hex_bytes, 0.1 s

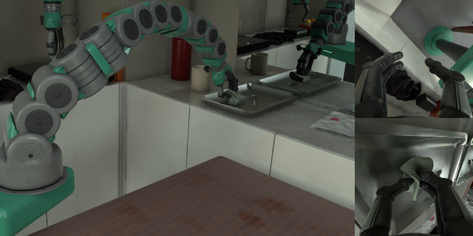R 227 475 1643, 39 82 42, 56 -58 59, 1, tips 0 -7 144, 12 11 147, -12 11 147. L -408 323 1508, 0 100 -1, 0 -1 -100, 45, tips 0 32 145, 12 -30 147, -12 -30 146. Camera 1387, 2 33 94, 100 -5 0

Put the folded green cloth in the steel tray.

801800800800800800FFF8007C682080082280980083880F800800800800800800A34800800800800800800800800800
